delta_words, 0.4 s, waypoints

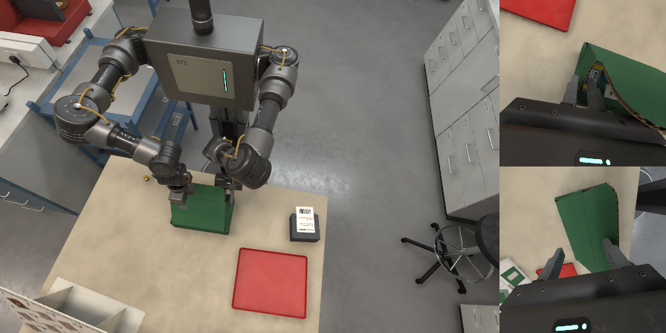R -236 910 328, 0 100 0, 16 0 99, 72. L -90 1015 353, -9 86 -51, -100 -6 7, 18. Base. Camera 2036, 0 89 45, 100 0 0

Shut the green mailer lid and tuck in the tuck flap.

R right 0 tipaway 0 open 1 L right 27 up 23 away 9 tipaway 1 cw 2 tipleft 4
